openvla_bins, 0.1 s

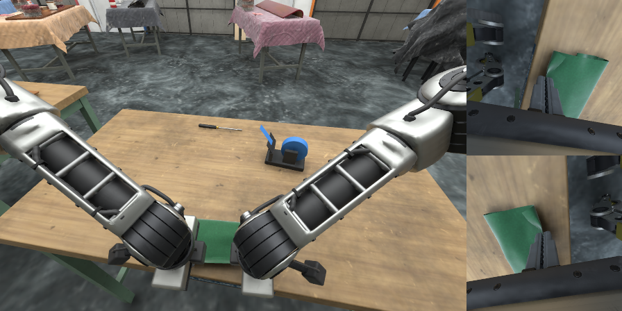R 42 224 413, 2 56 83, -9 83 -56, 2. L -92 220 418, 2 59 81, 9 -81 58, 2. Base. Camera 1319, 0 -73 -68

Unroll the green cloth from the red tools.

128 129 129 130 128 128 39 128 129 129 129 128 128 39 128 128 128
